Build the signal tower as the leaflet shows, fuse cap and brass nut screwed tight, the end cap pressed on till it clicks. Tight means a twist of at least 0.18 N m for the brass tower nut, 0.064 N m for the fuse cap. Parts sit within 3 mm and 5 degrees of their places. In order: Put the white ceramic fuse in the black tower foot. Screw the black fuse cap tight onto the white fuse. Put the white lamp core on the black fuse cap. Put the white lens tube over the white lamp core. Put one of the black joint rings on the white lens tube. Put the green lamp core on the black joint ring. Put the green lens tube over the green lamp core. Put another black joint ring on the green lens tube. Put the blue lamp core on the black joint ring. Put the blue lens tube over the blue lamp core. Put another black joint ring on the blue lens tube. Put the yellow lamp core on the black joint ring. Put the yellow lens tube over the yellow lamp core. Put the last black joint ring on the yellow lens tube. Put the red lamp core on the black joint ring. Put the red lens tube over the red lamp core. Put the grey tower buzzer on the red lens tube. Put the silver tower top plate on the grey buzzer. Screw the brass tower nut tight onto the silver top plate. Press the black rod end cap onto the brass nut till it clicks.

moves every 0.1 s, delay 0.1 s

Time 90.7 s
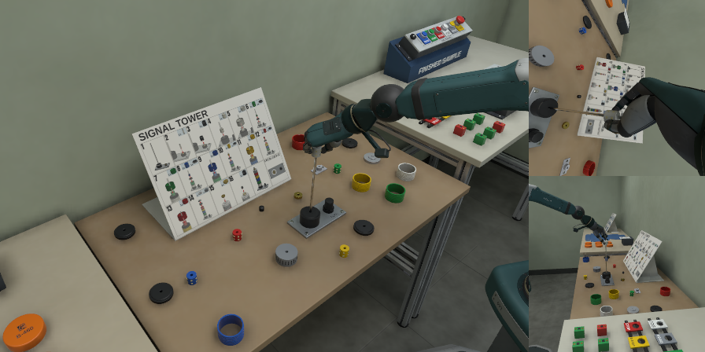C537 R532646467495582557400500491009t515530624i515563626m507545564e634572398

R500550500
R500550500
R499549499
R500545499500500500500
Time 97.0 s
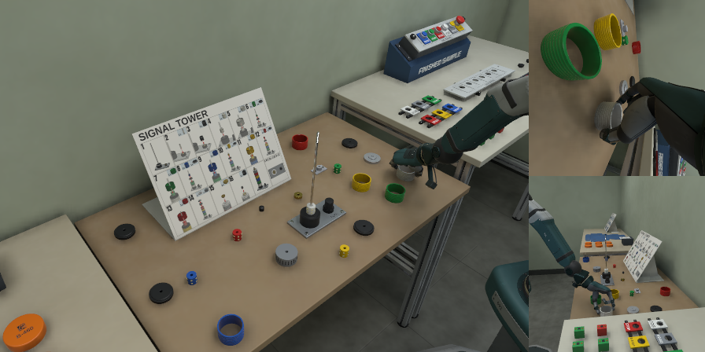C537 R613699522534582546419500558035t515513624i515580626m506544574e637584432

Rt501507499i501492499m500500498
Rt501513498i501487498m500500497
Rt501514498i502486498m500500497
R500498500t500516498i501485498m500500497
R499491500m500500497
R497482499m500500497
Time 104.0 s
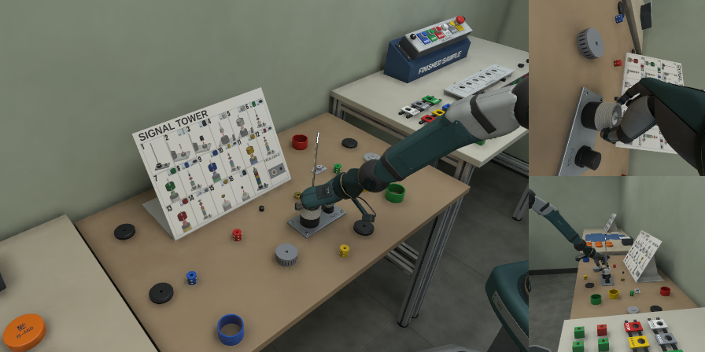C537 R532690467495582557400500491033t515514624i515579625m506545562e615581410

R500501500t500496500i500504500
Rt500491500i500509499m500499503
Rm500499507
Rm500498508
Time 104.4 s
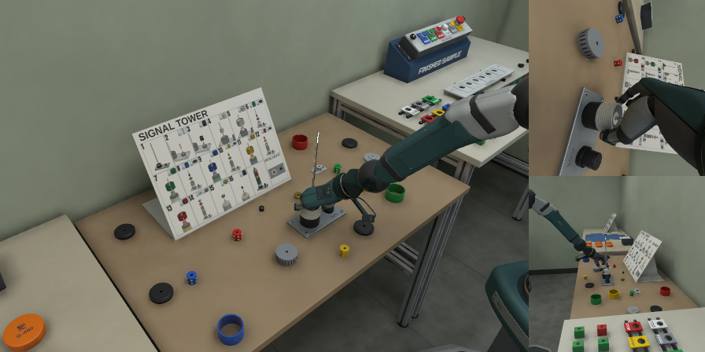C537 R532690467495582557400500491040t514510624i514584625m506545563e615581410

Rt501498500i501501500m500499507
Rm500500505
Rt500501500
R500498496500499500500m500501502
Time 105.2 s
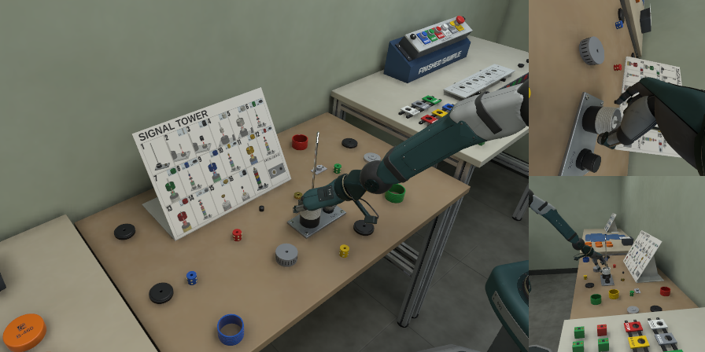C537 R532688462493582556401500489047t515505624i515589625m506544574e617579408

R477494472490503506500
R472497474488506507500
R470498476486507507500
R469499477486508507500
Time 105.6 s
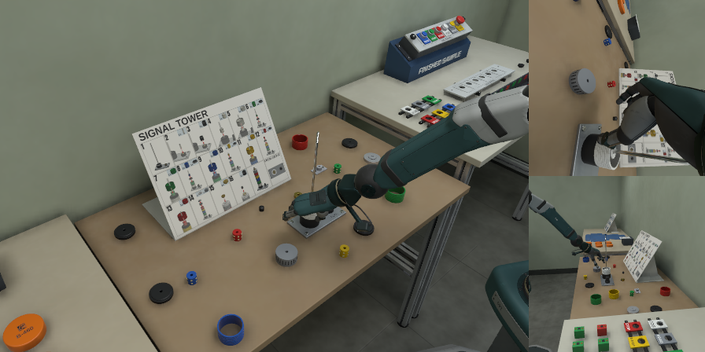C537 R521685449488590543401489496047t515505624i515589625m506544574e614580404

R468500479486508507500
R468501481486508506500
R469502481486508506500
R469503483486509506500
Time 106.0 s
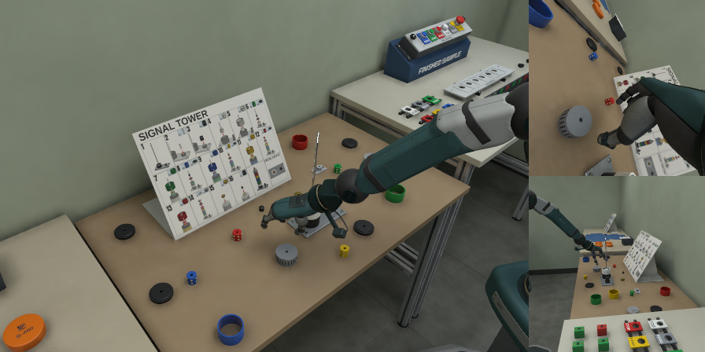C537 R509686441484595527402481509047t515505624i515589625m506544574e609583404

R469504485486509506500
R469504487486509506500
R468503488486509505500
R469503488486509505500
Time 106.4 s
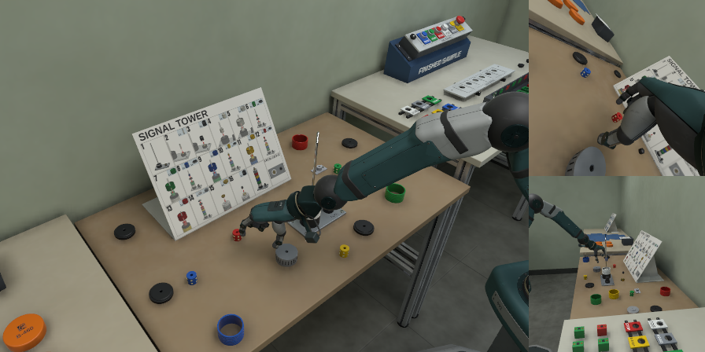C537 R495687434479597509407477527047t515505624i515589625m506544574e601588404

R470503488487509505500
R470503488487509505500
R471504489486509505500
R471504489486509505500
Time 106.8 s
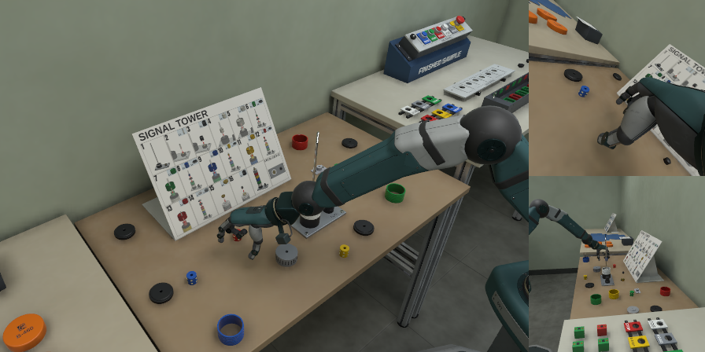C537 R482688428472596492413479544047t515505624i515589625m506544574e593595404

R471503488486509504500
R471504488486509504500
R470504488486509505500
R471504488486509504500
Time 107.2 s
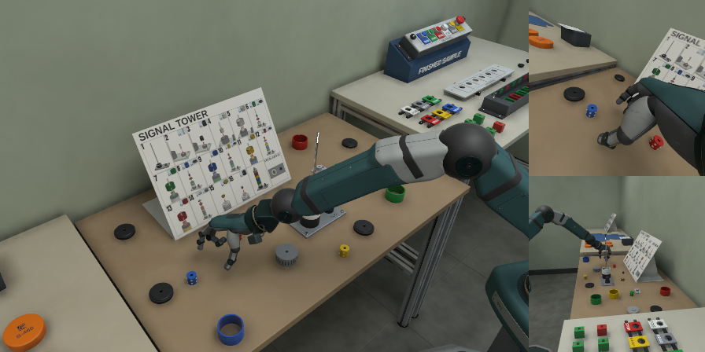C537 R469690423465591477422485560047t515505624i515589625m506544574e585602403

R472504489486509504500
R475503490487508504500
R478503491489507504500
R483503493491506503500
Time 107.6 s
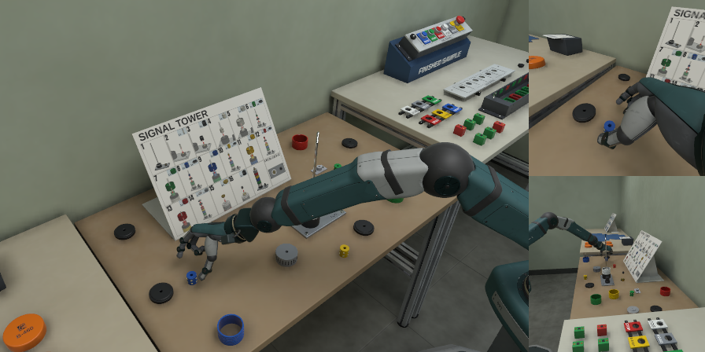C537 R455691417455581463432496573047t515505624i515589625m506544574e577614402

R487502495494504502500
R492501497496503501500
R497501499
hold
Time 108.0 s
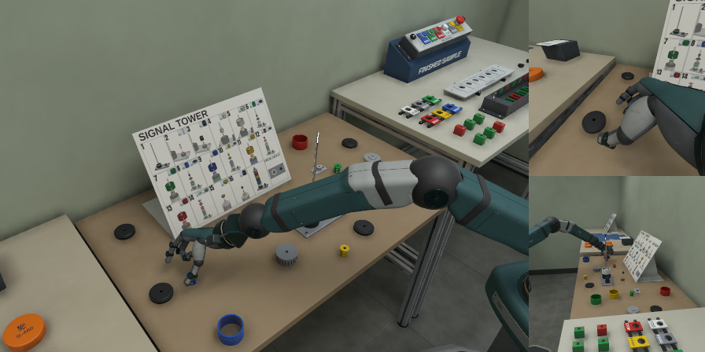C537 R450692415451577459436501577047t515505624i515589625m506544574e575617402

hold
R496504498
R491509494500499500500
R488514490500498500500
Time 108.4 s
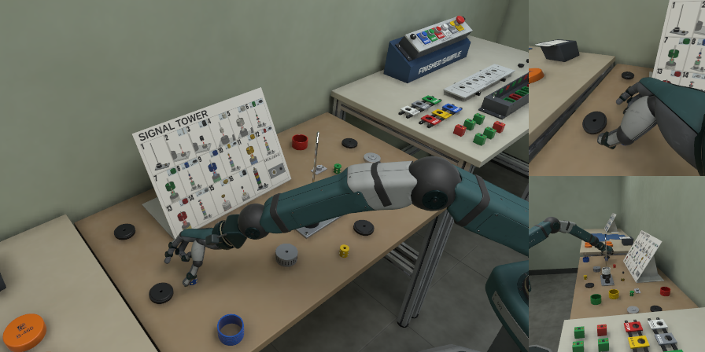C537 R449693414451577459436501577047t515505624i515589625m506544574e575618402

R486516489
R487516489500498501500
R489514490
R492509493500499500500
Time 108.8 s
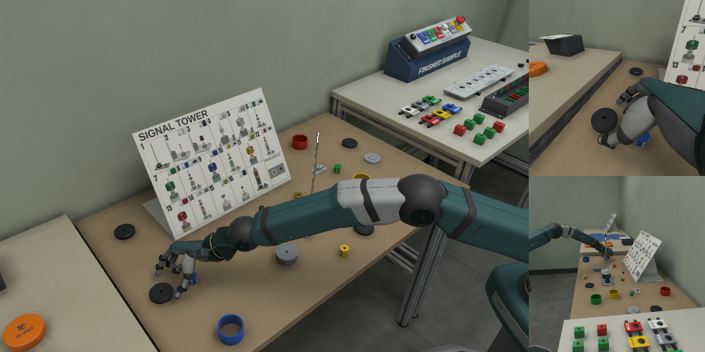C537 R443699410452577457434501575047t515505624i515589625m506544574e571628400

R494506495500499500500
R497503497
hold
R500500500
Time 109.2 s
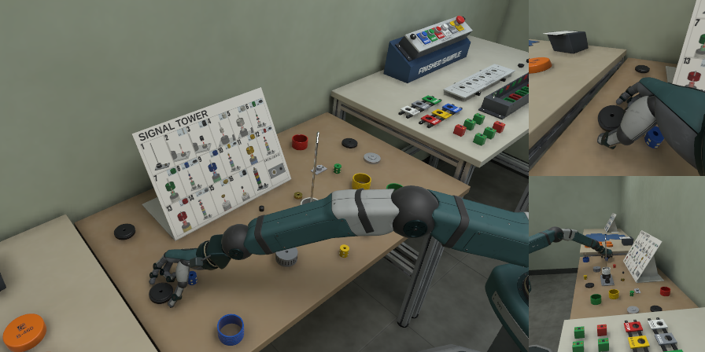C537 R441703408452577457433501575047t515505624i515589625m506544574e569633399

hold
Rt500506500i500494500
hold
R499500500i500494500
Rt500505500i500494500
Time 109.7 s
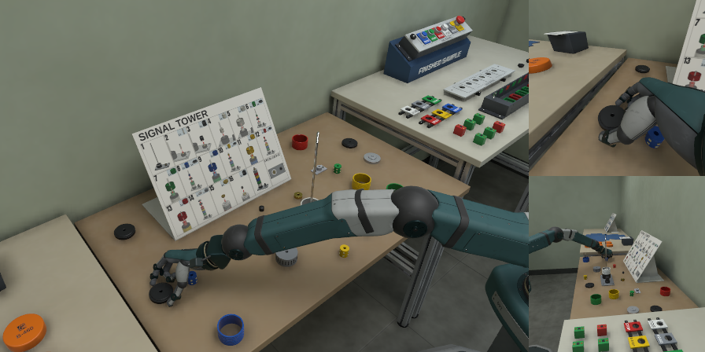C537 R440703408452576457433501575039t515510624i515583625m506544574e569633399

Rt500504500i500494500
Ri500495500
Rt500500501i500499500
Rt500506500i500494500m500500499
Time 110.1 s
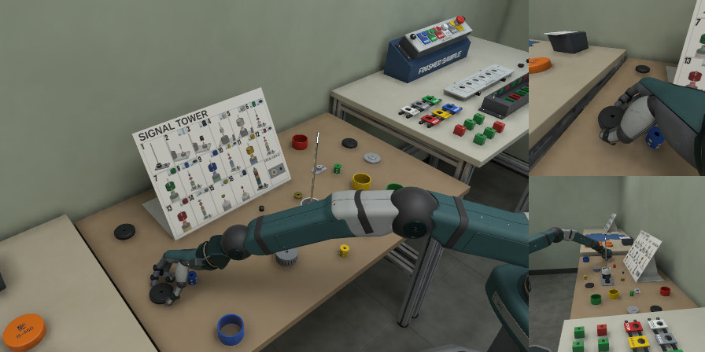C537 R440703407452576457433501575035t515512624i515579625m506544574e569633399

Rt501512499i501489499m500500497
Rt500515498i501486498
Rm500500497
Rt500516498i501484498m500500497
Rm500500497
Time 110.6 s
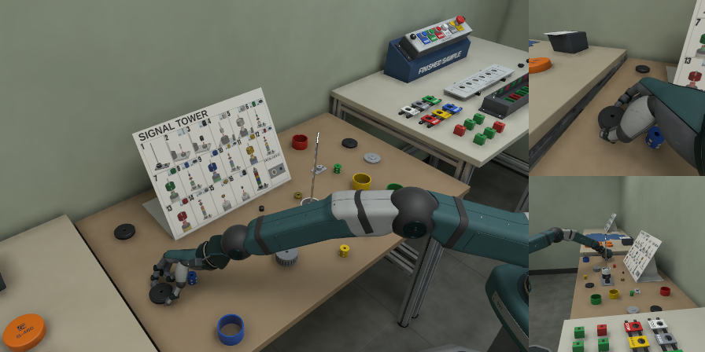C537 R440703407452576457433501575033t515513624i515578625m506544570e569633399

Rm500500497
Rm500500497
R500499500
R501492501m500500497
R502483502
R507471506500501500500m500500497
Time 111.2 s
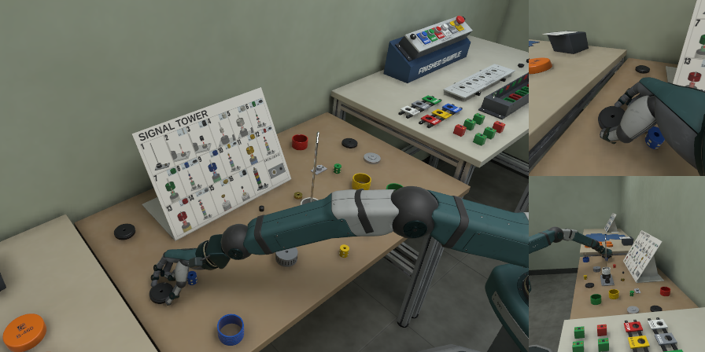C537 R441700408452576457433500575033t515513624i515578625m506544566e570631399

R514464510500502500500
R521460515500502500500
R525459519500503500500m500501499
R529461520500503499500
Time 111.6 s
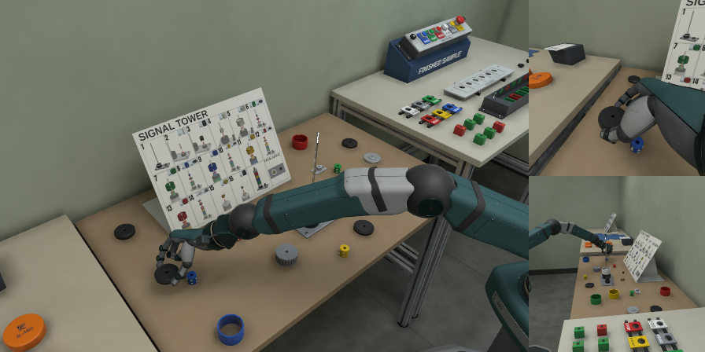C537 R446687412451576458435500576033t515513624i515578625m506544563e575618400

R532464520500503499500
R534466521500504499500
R535465521500504499500
R536466522500504499500
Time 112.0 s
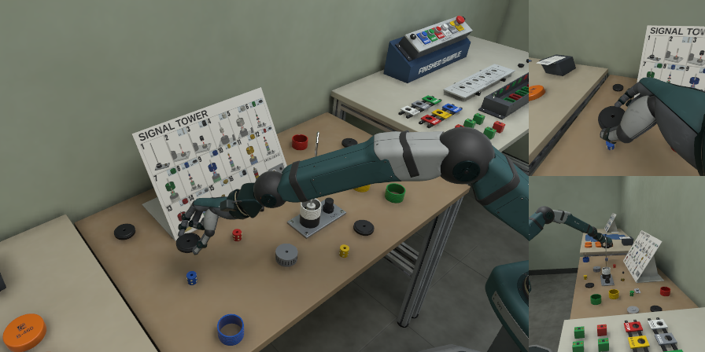C537 R459671421449576461440500580033t515513624i515578625m506545563e587601402

R536467522500505499500
R535467524500505499500
R534467524500505499500
R534466524500505500500
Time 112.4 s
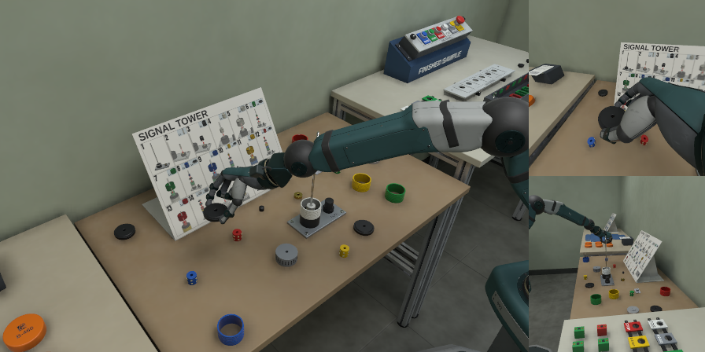C537 R475656430446576464445500584033t515513624i515578625m506545563e601588403

R535465523500505500500
R535466522500505499500
R535468523500506499500
R535469525500506499500
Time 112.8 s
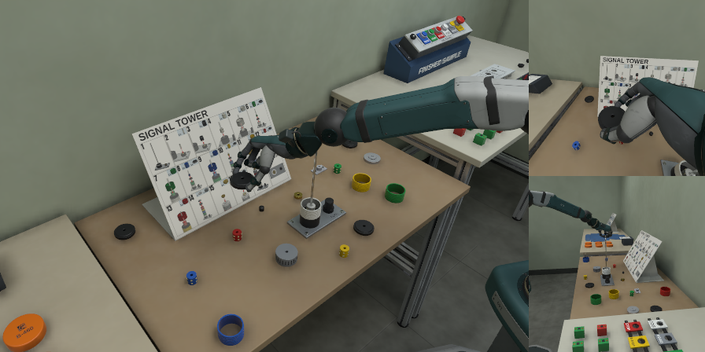C537 R490641440443576469452500588033t515513624i515578625m506545563e615579402

R535469525500506499500
R535469526500507500500
R536470526500507500500
R538474527500507499500
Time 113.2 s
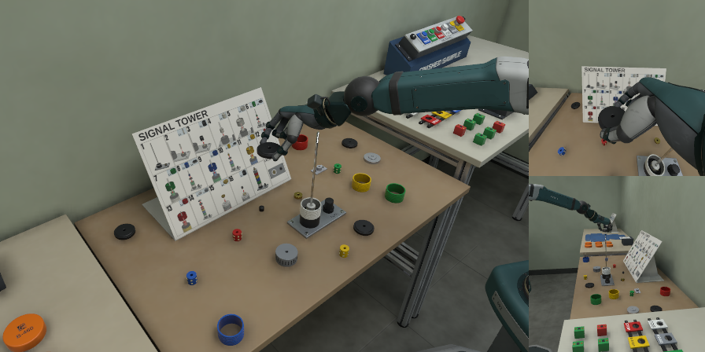C537 R505628451440576475461500592033t515513624i515578625m506545563e628574399

R540479527500508499500
R541488526500508499500
R539497524500508500500
R532508520500507500500
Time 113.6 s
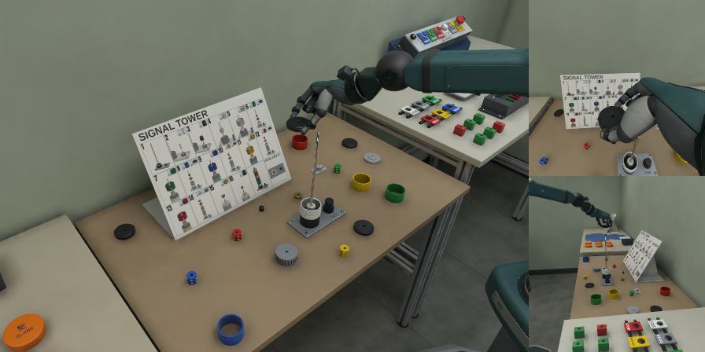C537 R522619461438576481472500596033t515513624i515578625m506545563e639571396

R524515515500505499500
R514517510500503499500
R506514505
R502508502
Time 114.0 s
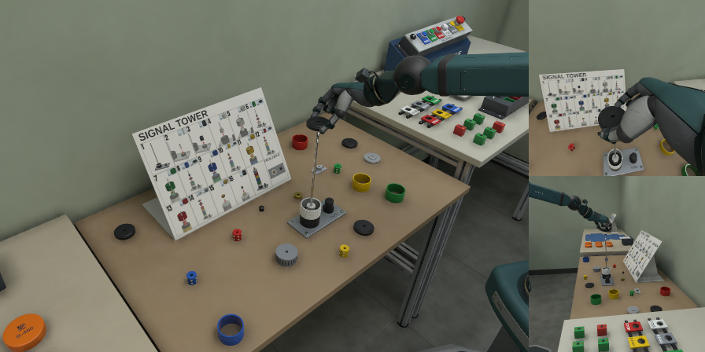C537 R532624468437576486479501598033t515513624i515578625m506545563e643571394

hold
hold
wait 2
R499501500
R499502500
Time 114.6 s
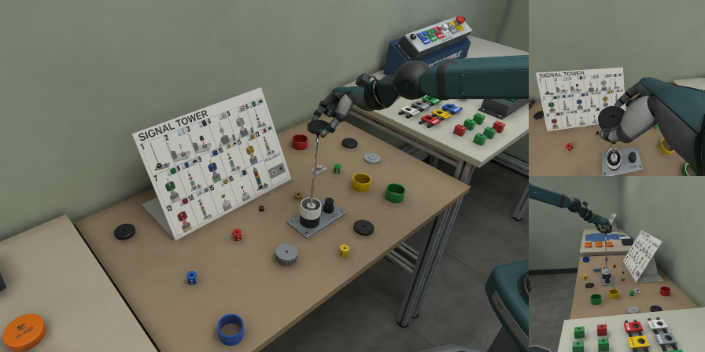C537 R533626468437577486480501598033t515513624i515578625m506545563e643571394

R499503500
R500504500
R500505501
R500505501
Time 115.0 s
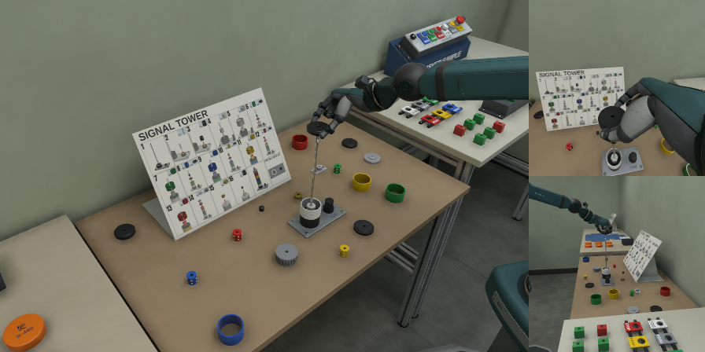C537 R532627468437576486480501598033t515513624i515578625m506545563e642571395

R500505500
R500505500
R500506500
R500505500
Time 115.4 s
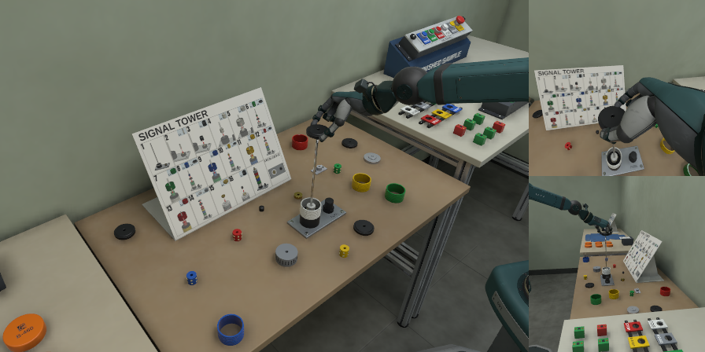C537 R532630468437577486480501598033t515513624i515578625m506545563e642571395

R500503500
hold
hold
hold
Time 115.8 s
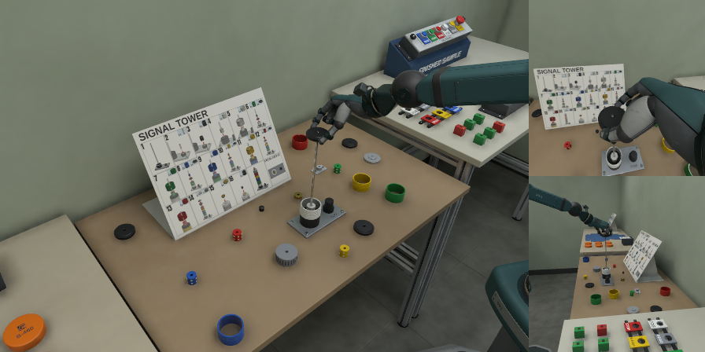C537 R532631468437577486480501598033t515513624i515578625m506545563e641571395

R501508499
R501518499
R501530500
R501539500
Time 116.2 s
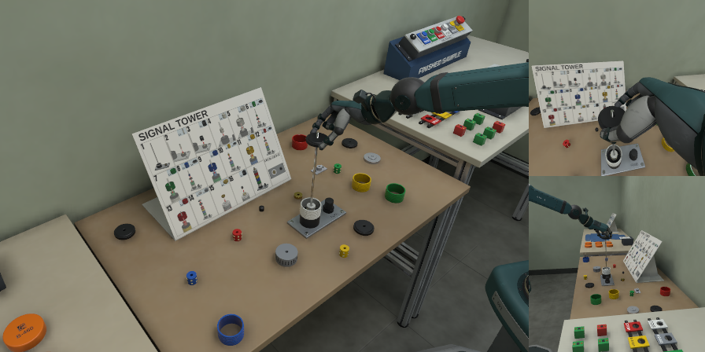C537 R532636468437576487480500598033t515513624i515578626m506545563e641571396

R500547500
R499551500
R500552500
R501551499
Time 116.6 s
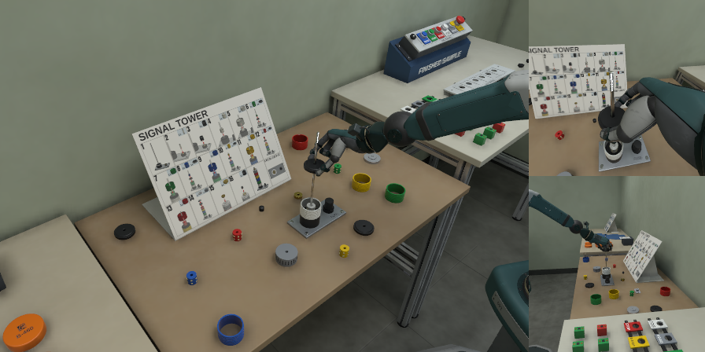C537 R532657468437577486479501598033t515514624i515578626m506545563e635572401

R501547499
R500543500
R501537500
R501530500
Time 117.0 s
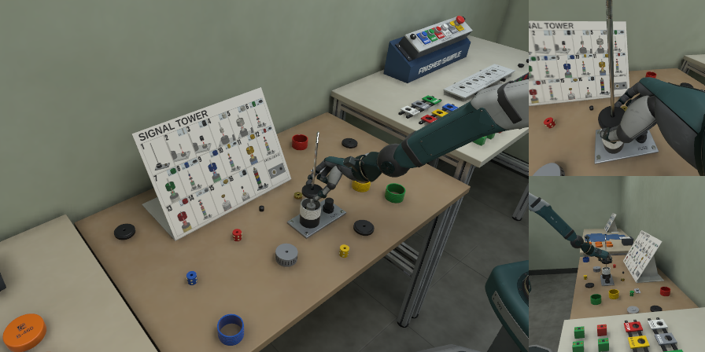C537 R532677468437577486479501598033t514514624i515578626m506545563e625576408

R501521500
R501513500
R501507500
hold
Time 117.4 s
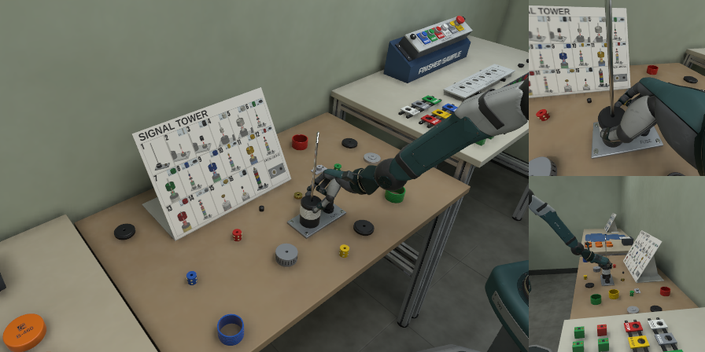C537 R532685468437576486480500598033t515514624i515578626m506545563e620580412

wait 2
R501500500t500507499i501492499
Rt499500500i499500500
R502499500t500498500i500502500
R503498501t500496500i500504500
R508495502500501500500t500490500i500510500m500499503
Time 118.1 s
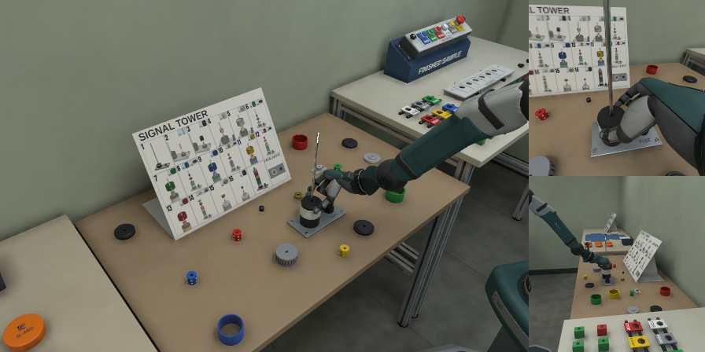C537 R533685468437577487480500598036t515512624i515581626m506545563e620580412

R514493505500503500500m500499506
R523492512500505500500t500495500i500506500
R531492521500508500500i500501500m500500506
R533495531500509500500t500501500m500500506
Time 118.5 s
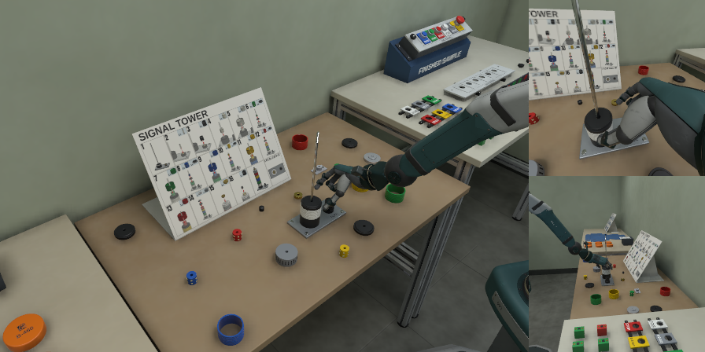C537 R541682472436577490485501599048t515504624i515590626m506544568e624578411

R531500539500510500500
R529505544500511500500m500500503
R529509547500511500500
R528510549501510500500
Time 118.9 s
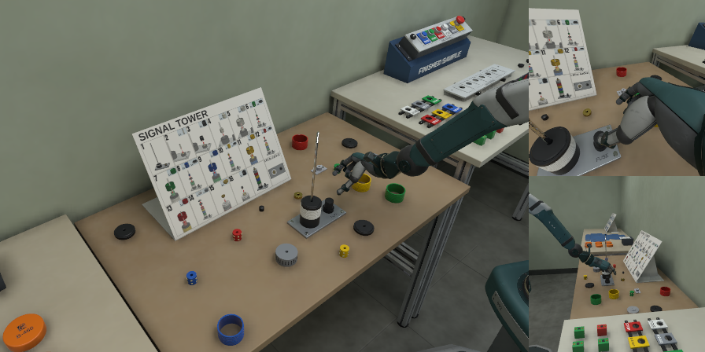C537 R554683489435576500501501600047t515505624i515589626m506543574e627578415

R526511549501510500500
R524511548500509500500
R523511547500509500500
R521510542500507500500
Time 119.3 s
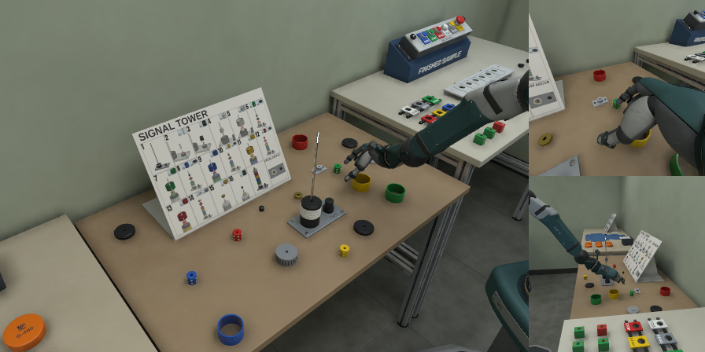C537 R564688509436576509515501599047t515505625i515589626m506543574e627582425

R518509536500506500500
R515508528500505500500
R511506521501503500500
R507503512501502500500
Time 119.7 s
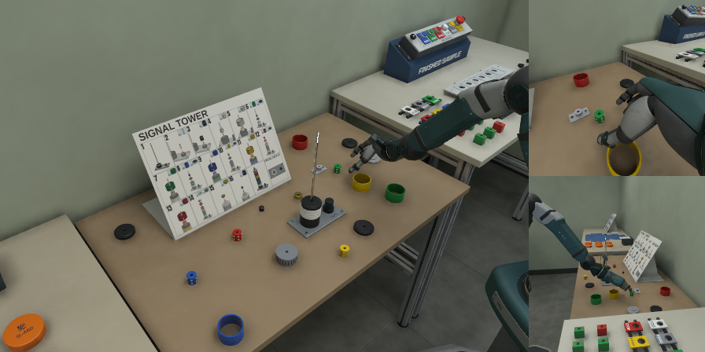C537 R570692524437576514523501597047t515505625i515589626m506543574e627588435

hold
R501500501
hold
Rt500505500i500496500
R496504502500499500500t500511500i500490500
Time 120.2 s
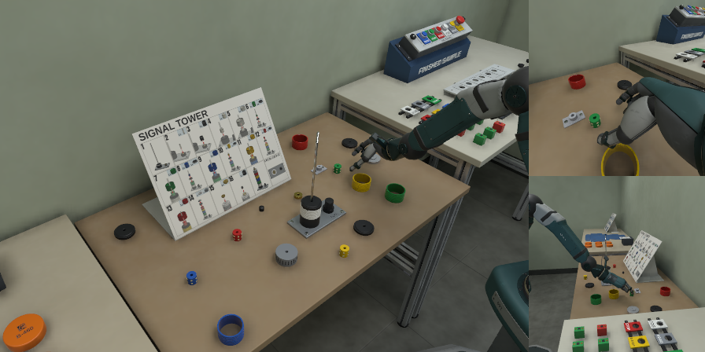C537 R571692526437576515524501597047t515505625i515589626m506543574e627589436

R491508504t500511500
R486513505500498500500t500510500i500490500
R484515504500498500500t500499500i500499500
R484514504500498500500t501505499i501494499m500500499
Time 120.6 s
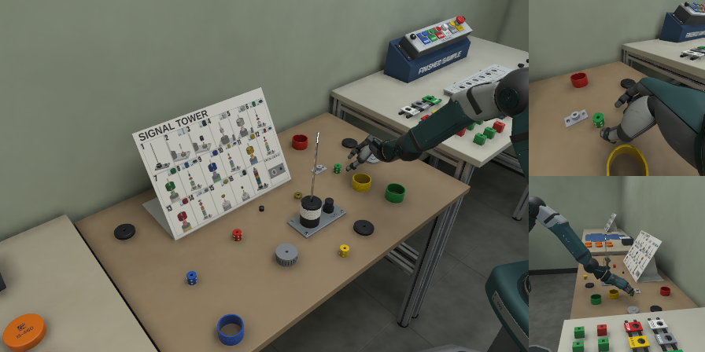C537 R568695527437576514522501597031t515516625i515579626m506543574e624591438

R486513504500498500500t500502500i500495500m500500501
R489510502t500504500i500495500
R493507501500499500500t499500500i500499500m500500501
R496503500t500507499i501493499m500500499
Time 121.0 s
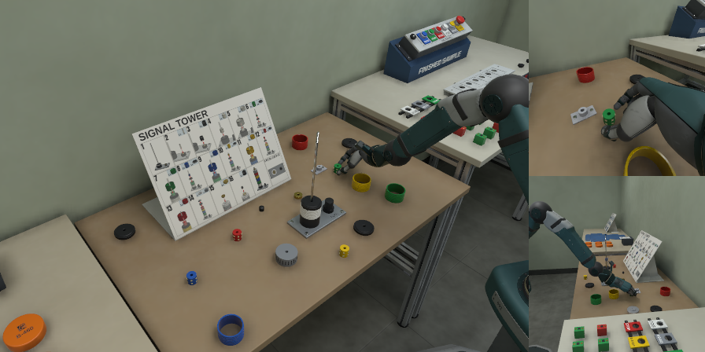C537 R562701528437576512520501598025t515519624i515574626m506543574e620596442

R499501500t500502500i500499500m500501500
R500500500
Rm500500501
Rt500504500i500495500
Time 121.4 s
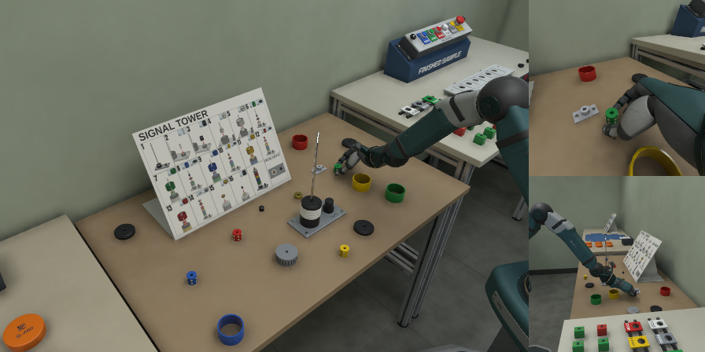C537 R561702529437577512519501598022t515521624i515572626m506544574e620597443

hold
Rt500505500i500494500
Rt500504500i500494500
Rt500504500i500494500
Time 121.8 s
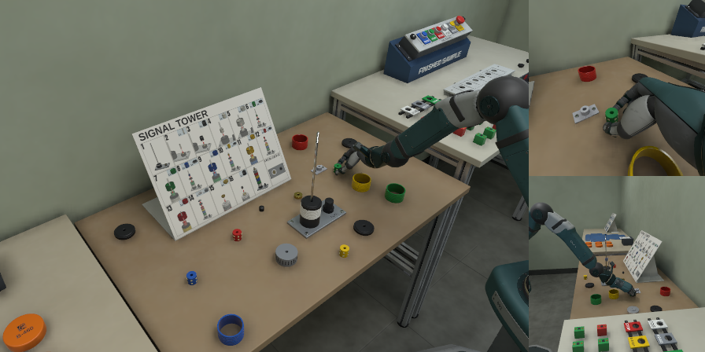C537 R561702529437577512519501598014t515526624i516566626m506543575e620597443

Rt500504500i500494500
Rt499500500i500498499
Rt500505499i501493498m500500499
Rt501511497i502489496m500500497
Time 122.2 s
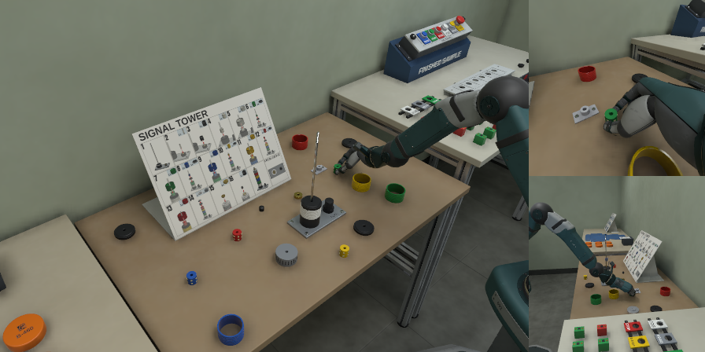C537 R561702529437576512519501598012t515527625i515563626m506543575e620597443

Rt501515496i502486496
R500499500m500500497
R499491500t501515496i502486496m500500497
R498481499m500500497
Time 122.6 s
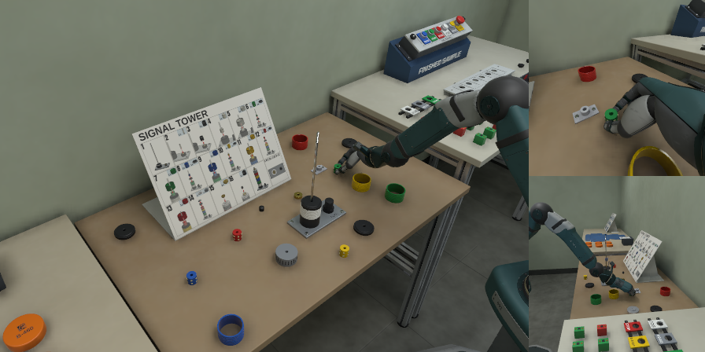C537 R561701529437577512519501598010t515528624i516561625m506544571e620597443

R496469494500499500500m500500497
R493459489500498500500
R491454484500497500500m500500497
R490452480500496500500
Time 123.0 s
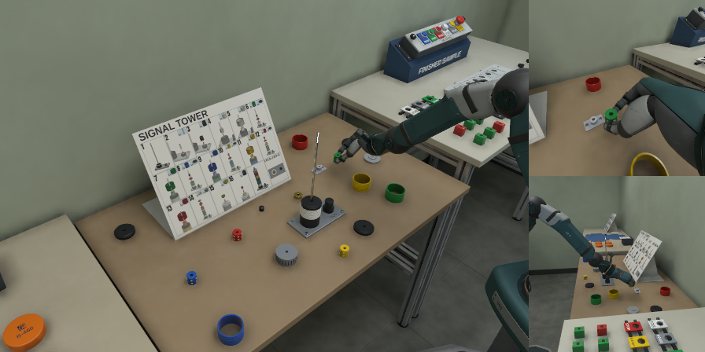C537 R559687525436576511517501599010t515528624i516561626m506544568e623590436

R490452476500496500500
R490453474500496500500t502515496m500500497
R490453473500496500500
R490454473500495499500
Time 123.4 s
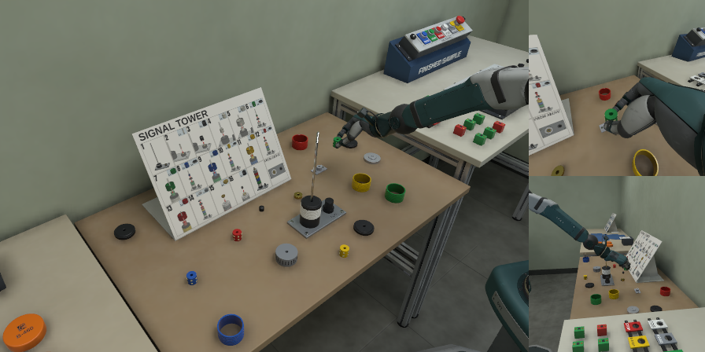C537 R555666515436576507512500599010t515528624i516561626m507544565e628581422

R488455472500495499500m500501498
R486455472499495500500
R484454472499495500500
R483454472500494500500
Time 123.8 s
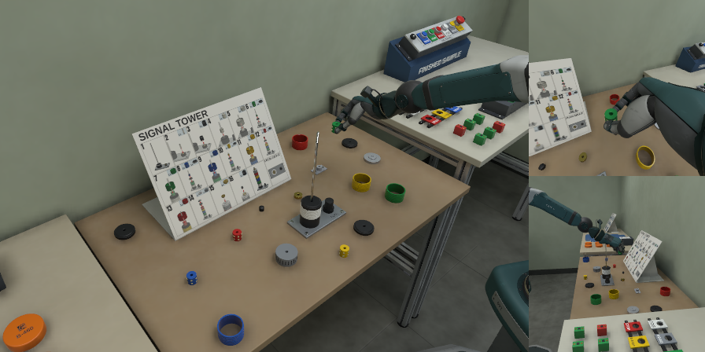C537 R550646503436577503505500600010t515528624i516561626m507545563e634574410

R482457471500494500500
R482460468500493500500
R481462466500493500500
R481466464500493500500
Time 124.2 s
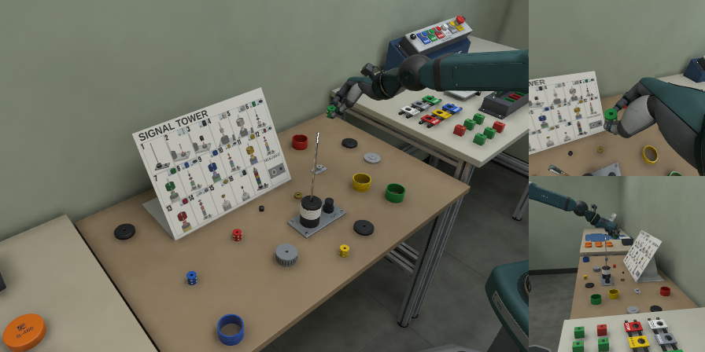C537 R543628490436577497495500600010t515528624i516561626m507545563e639572401

R480476462500492500500
R481489462499492500500
R483502467499493500500
R487512473500494500500
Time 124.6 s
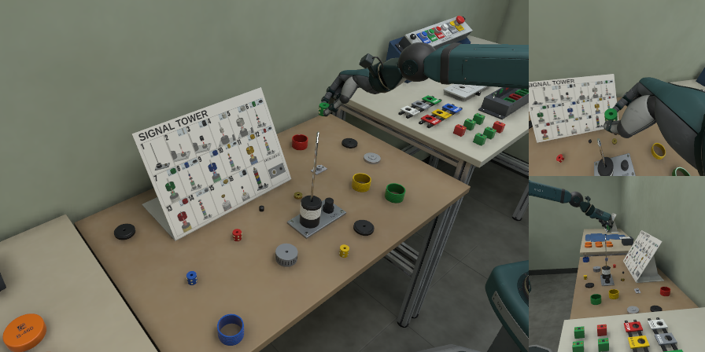C537 R535620473437577489483501599010t515528624i516561626m507545563e643571395

R492515483
R496514492
R498509497
R499503499500500500500
